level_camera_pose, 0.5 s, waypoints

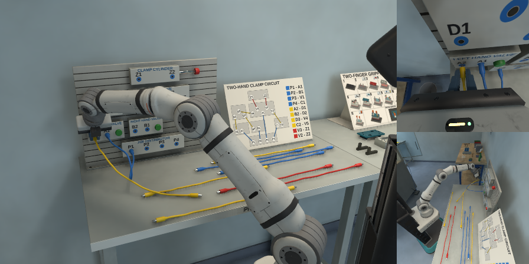R -379 453 1098, -24 77 59, 93 0 38, 13. Base. Camera 606, 0 37 93, 100 0 0
R405613525476577559593500538013 B500500500

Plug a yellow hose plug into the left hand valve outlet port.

R404613527476577560593500538000
